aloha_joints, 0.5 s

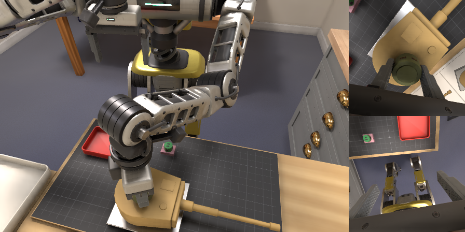R joints 95 26 -64 126 -69 109 -75, 271 -70 237, 0 0 -100, 0 -100 0, 110. L joints 64 -8 -32 58 28 -116 146, 542 23 99, 0 1 -100, 94 34 0, 49. Torso joints 407. Base. Camera 765 119 555, -69 -8 -72, -11 99 0
[1.112, -0.142, -0.566, 1.016, 0.490, -2.030, 2.544, 0.44, 1.664, 0.447, -1.123, 2.204, -1.198, 1.904, -1.303, 1.00, 0.407, 0.000, 0.000, 0.000]

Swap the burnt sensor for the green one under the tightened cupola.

[1.113, -0.143, -0.564, 1.014, 0.488, -2.030, 2.561, 0.67, 1.664, 0.447, -1.123, 2.204, -1.198, 1.904, -1.303, 1.00, 0.407, 0.000, 0.000, 0.000]
